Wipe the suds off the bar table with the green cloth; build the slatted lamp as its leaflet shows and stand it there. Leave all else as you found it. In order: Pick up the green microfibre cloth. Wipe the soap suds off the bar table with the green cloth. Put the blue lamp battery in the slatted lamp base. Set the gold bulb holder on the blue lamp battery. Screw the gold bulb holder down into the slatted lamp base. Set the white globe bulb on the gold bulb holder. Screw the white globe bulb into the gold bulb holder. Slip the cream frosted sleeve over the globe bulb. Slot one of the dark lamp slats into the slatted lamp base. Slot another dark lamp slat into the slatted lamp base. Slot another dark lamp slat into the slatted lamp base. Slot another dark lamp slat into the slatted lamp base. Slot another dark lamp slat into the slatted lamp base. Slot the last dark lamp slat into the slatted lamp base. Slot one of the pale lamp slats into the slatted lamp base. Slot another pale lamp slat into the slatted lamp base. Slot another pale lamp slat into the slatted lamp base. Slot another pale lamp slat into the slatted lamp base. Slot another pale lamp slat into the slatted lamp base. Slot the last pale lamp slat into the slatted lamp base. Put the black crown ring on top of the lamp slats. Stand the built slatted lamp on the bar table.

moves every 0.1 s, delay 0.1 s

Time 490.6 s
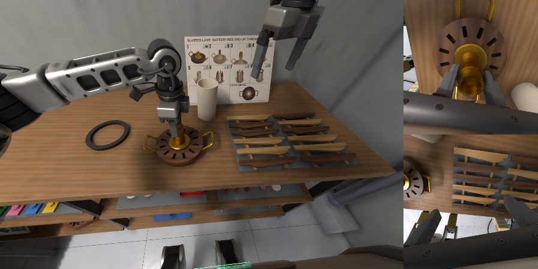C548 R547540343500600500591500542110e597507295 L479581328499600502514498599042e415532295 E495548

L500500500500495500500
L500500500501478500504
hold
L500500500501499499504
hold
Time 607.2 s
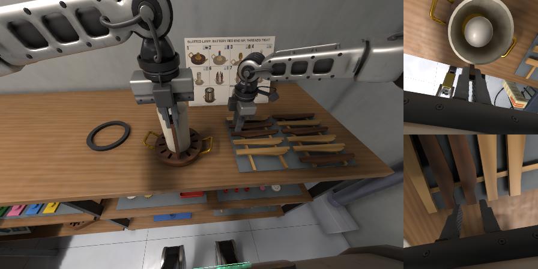C548 R533591343500600500508500400031e589517303 L481560312499600500599501514007e413515293 E495548

L500498500
hold
hold
hold
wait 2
L500499500
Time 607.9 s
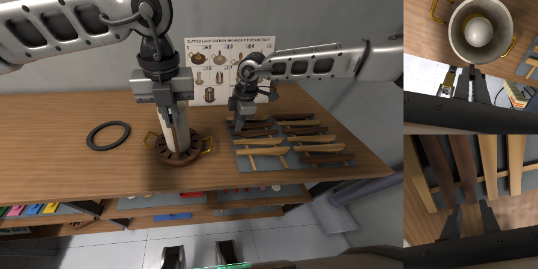C548 R533591343500600500508500400031e590517303 L481559312499600500599501514007e413515293 E495548

hold
L500499499
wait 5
L500501500
hold
L500502500
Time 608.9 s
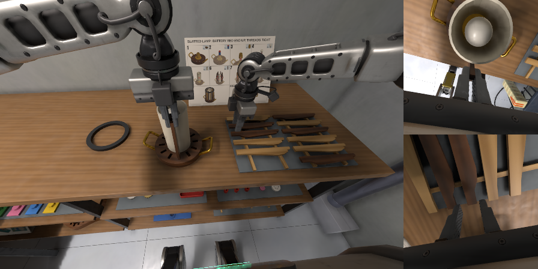C548 R533591343500600500508500400031e590517303 L481559312499600500599501514007e413515293 E495548

L500502500
L500502500
L500502500
L500502500
L500500500
hold
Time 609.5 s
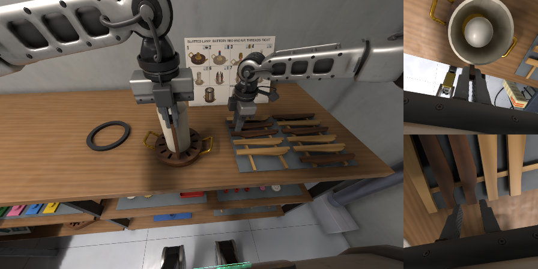C548 R533591343500600500508500400031e590517303 L481560312499600499599501514007e413515293 E495548

hold
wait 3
L500500500500500500515
L500500500500499500507
hold
L500500500500500500500
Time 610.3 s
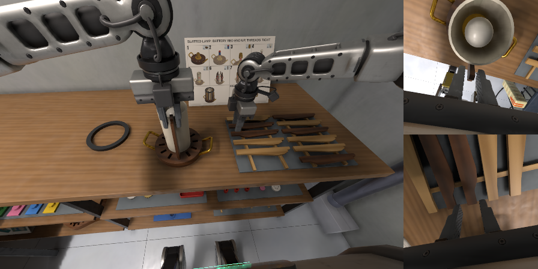C548 R533591343500600500508500400031e590517303 L481560312499600499599501514014e413515293 E495548

hold
hold
hold
hold
R500503500 L499495500
R500508500 L499489500
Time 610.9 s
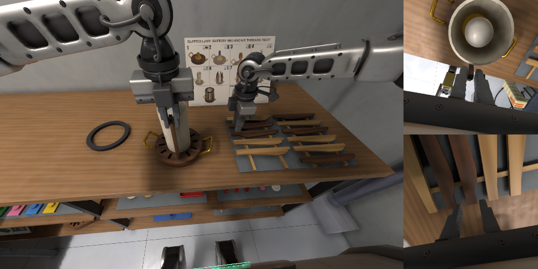C548 R533591343500600500508500400031e590517303 L481560312499600499599501514014e413515293 E495548

R500512500 L500482500
R500515500 L501478501
R500516501 L501476501e503482496
R500517501 L500478501e502477494
R500513501 L500486500
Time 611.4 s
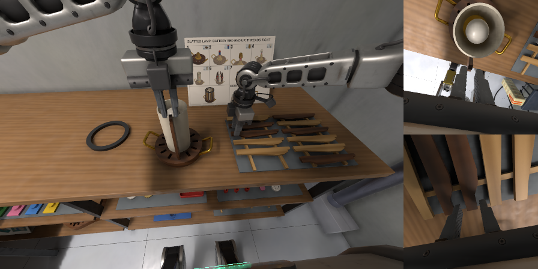C548 R533598343500600500508500400031e589520304 L481550312499600499599501514014e414509292 E495548

R500509500 L500495500
R500505500
hold
hold
R500500500500500500469
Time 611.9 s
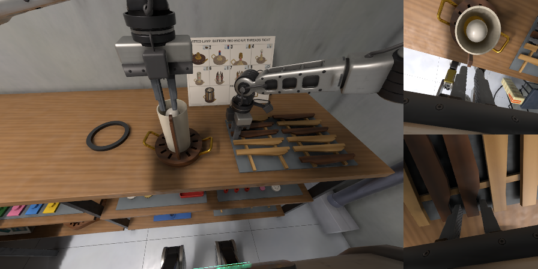C548 R533602343500600500508500400031e588522304 L481547312499600500599501514014e414506291 E495548

hold
hold
hold
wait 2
R500490500 L500499500500496500522
R500480500499500500500 L500497500500492501500
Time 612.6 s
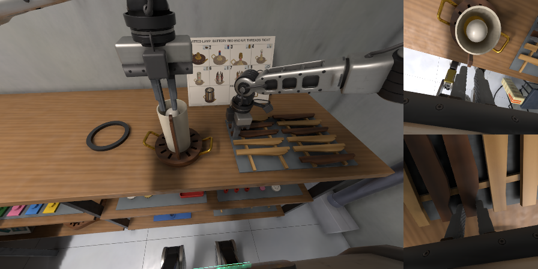C548 R533602343500600500508500400020e588522304 L481547312499600499599501515017e414506291 E495548

R501476498497504500500 L499495499500487502500
R502478496495510499500 L499493499500483503500
R504484494494514498500 L499493500499482503500
R504489493492516498500 L500494499498482503500e506485496
R504492494492517498500 L500494499498482503500e506479493
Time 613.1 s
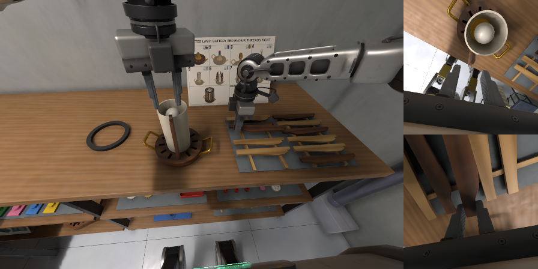C548 R534592342501600494495494400020e589518304 L481544312496600498592505539036e416503291 E495548

R504492494492517498500 L500493499499482503500
R504493494492516498500 L500495499498482503500
R504493494492516498500 L502496499497482503500
R504492493491517498500 L504496500498482503500
R505491493491517499500 L505496500498482503500
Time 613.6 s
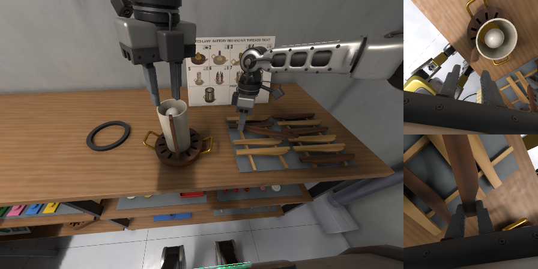C548 R536587338500597477461479411020e588517303 L481541312491599491571513570036e421495289 E495548

R504492493492517499500e502496498 L506497500497482502500
R504492493492517498500 L506498500497482502500
R503491493492517498500 L505497499497482502500
R503491493492517498500 L505497499497482502500e506494499
R503491494491516498500 L506497500497482501500
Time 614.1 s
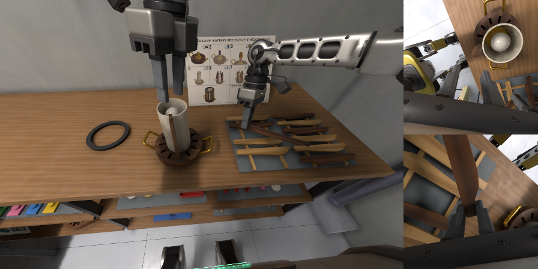C548 R538582334492593463434468432020e590516302 L484539311491598483542519588036e425493290 E495548

R504492494491516498500 L507497500497482501500
R503494495492517498500 L507497500496482501500
R502495496492517498500 L507497500496482501500
R500497496492517499500 L507498500496482500500
R499499497492517499500 L507498501497481500500
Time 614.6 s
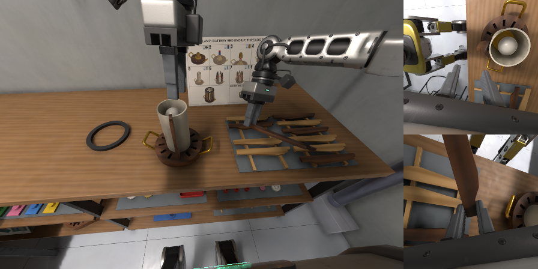C548 R540578331483587454417463459020e592516301 L488537312496597475513526596036e427492290 E495548

R500499498492517498500 L507497500497481500500
R500498498491517498500 L507497500497482499500
R499498497491517498500 L507498501496482499500
R499499497492517498500 L507498501496482499500e500496498
R500499498492516499500 L508497501497482499500
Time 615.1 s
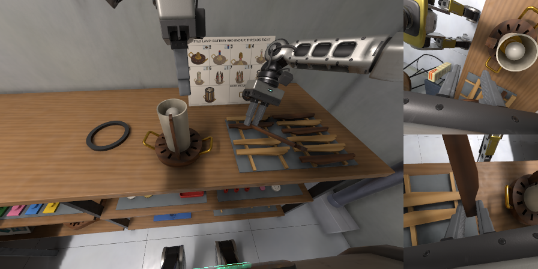C548 R539577330469579448407462498020e596518300 L492536312508594468476533591036e428492289 E495548

R500498498492516499500 L507496501497482499500
R500498499492517498500 L507497501496482498500
R499498499492517498500 L508498502497482498500
R500498499492517499500e508499494 L508498501497482498500e493502499
R500499499492517499500 L507497501497482498500
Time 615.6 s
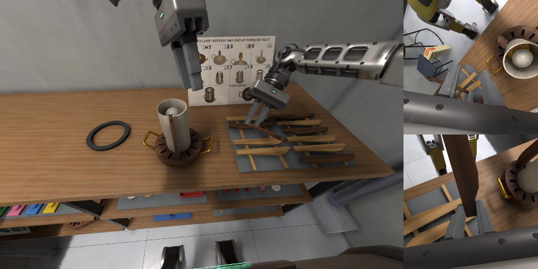C548 R539577329455573449411467532020e600519297 L496535313522592468448539576036e425491289 E495548

R500498499492517498500 L507497502497482498500
R500499499491517498500 L508497502498482497500
R500499499492517499500 L508497502498482497500
R499499499492516499500 L507497502498482497500
R500498500492516498500 L507497503498481497500
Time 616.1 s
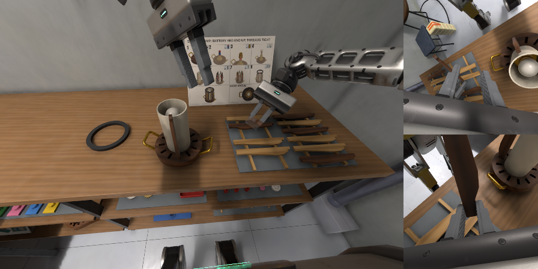C548 R539576328441567455426477564020e605520292 L500533314536589473428545552036e421490286 E495548

R500499500492517498500 L507497503498481497500
R500499500492517499500 L507497503498482496500
R501499500492517499500 L507497502499482496500
R501499500492517498500 L507499502499482497500
R500499500492516498500 L507501503499482497500
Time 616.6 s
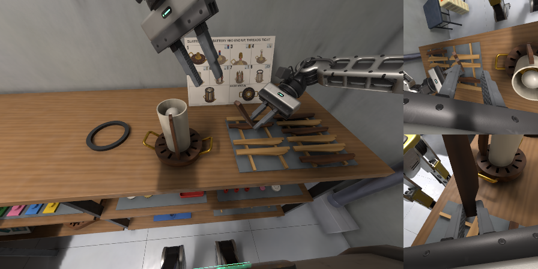C548 R539575328431563465447489584020e610520288 L504532315549586484418551526036e417489283 E495548

R500499500493513499500 L507501503500482496500
R500499500495509499500e504496494 L506501503500482496500
R500499500498505500500 L506501503500482496500
L507501503500482497500
R500500500500500500500 L507501503501482497500e503482486
